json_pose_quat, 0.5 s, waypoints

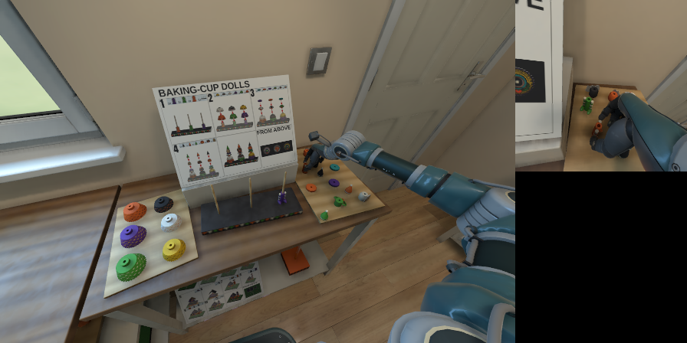R 611 -356 809, 14 34 -93, 92 -39 0, 20, tips 15 22 124, 15 71 126, 6 43 75, -10 40 67, -22 39 60. Base. Head -14 43. Camera 133 -25 1283, 71 -18 -69, -25 -97 0
{"arm": {"position": [0.611, -0.356, 0.809], "rotation": [0.105, -0.819, -0.542, -0.158], "gripper": 0.020, "thumb": [0.015, 0.022, 0.124], "index": [0.015, 0.071, 0.126], "middle": [0.006, 0.043, 0.075], "ring": [-0.010, 0.040, 0.067], "little": [-0.022, 0.039, 0.060]}, "base": [0.000, 0.000, 0.000], "head": [-0.251, 0.752]}

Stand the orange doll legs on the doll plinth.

{"arm": {"position": [0.612, -0.357, 0.809], "rotation": [0.103, -0.819, -0.542, -0.157], "gripper": 0.010, "thumb": [0.015, 0.029, 0.124], "index": [0.015, 0.063, 0.126], "middle": [0.006, 0.044, 0.074], "little": [-0.021, 0.039, 0.060]}, "head": [-0.248, 0.752]}
